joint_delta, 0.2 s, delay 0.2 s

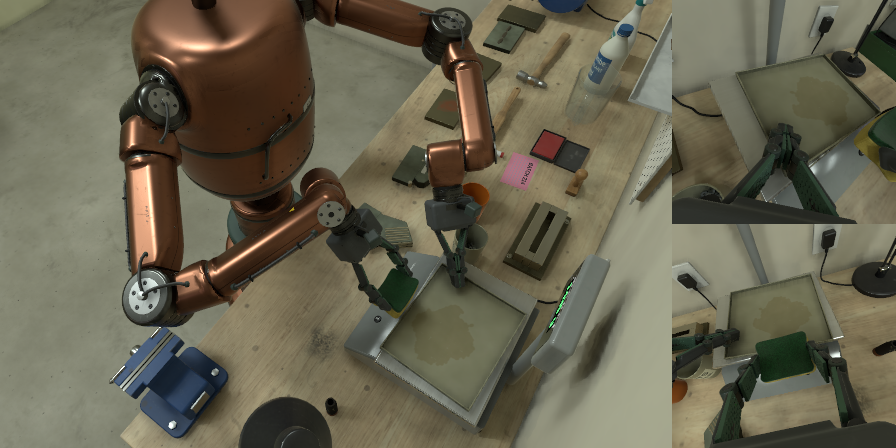R joints 48 56 -33 117 -134 89 53, 597 -205 1085, 62 1 -78, 1 -100 0, 78. L joints 76 35 -73 78 -110 41 19, 694 -85 1029, 49 -49 -72, -70 -72 1, 0. Torso joints 495. Camera 777 -617 1979, -34 44 -83, 83 56 -4

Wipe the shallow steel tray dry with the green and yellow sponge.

R408548498658487492546499 L498497497494499501498500
